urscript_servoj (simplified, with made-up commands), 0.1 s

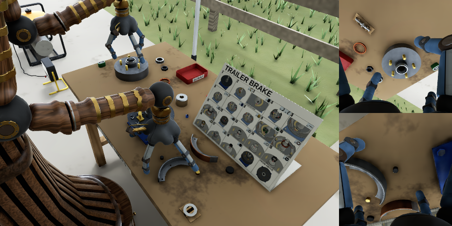R joints 0 -19 4 100 1 -82 -23, 376 -272 32, 0 0 -100, 94 34 0, 168, tips 0 -94 179, 146 0 157, 0 94 179, -146 0 158. L joints 2 -1 -2 107 0 -106 1, 526 233 198, 0 0 -100, -100 1 0, 113, tips 0 66 179, 146 0 158, 0 -66 179, -144 0 159. Torso joints 675. Base. Camera 22 -794 797, 45 60 -66, 81 -59 0
right: servoj([-0.0032, -0.3298, 0.0696, 1.7502, 0.0231, -1.4231, -0.4090])
right: rq_move(35)
right: set_thumb([0.000, -0.094, 0.179])
right: set_index([0.146, 0.000, 0.157])
right: set_middle([0.000, 0.094, 0.179])
right: set_ring([-0.146, 0.000, 0.158])
left: servoj([0.0271, -0.0140, -0.0434, 1.8648, 0.0025, -1.8451, 0.0098])
left: rq_move(108)
left: set_thumb([0.000, 0.066, 0.179])
left: set_index([0.146, 0.000, 0.158])
left: set_middle([0.000, -0.066, 0.179])
left: set_ring([-0.144, 0.000, 0.159])
set_torso([0.675])
set_base([0.000, 0.000, 0.0000])

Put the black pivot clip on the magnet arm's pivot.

right: servoj([-0.0023, -0.3302, 0.0696, 1.7472, 0.0232, -1.4199, -0.4076])
right: rq_move(53)
right: set_thumb([0.000, -0.089, 0.179])
right: set_index([0.147, 0.000, 0.158])
right: set_middle([0.000, 0.083, 0.179])
left: rq_move(107)
left: set_index([0.145, 0.000, 0.158])
left: set_ring([-0.147, 0.000, 0.157])
set_base([0.000, 0.000, -0.0004])
